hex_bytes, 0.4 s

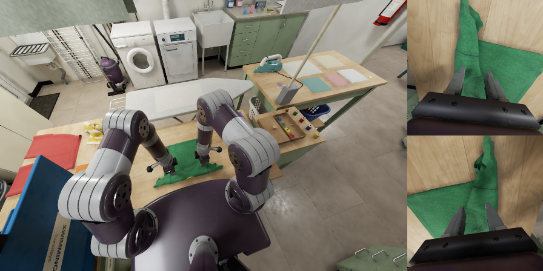R -11 775 329, -7 100 -2, 29 0 -96, 46. L -180 775 275, 7 100 2, -29 0 96, 46. Base. Camera 1648, 0 83 55, 100 0 0

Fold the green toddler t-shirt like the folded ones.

8067D98558238479497BA7F281384A7EB83171E7B8800800800
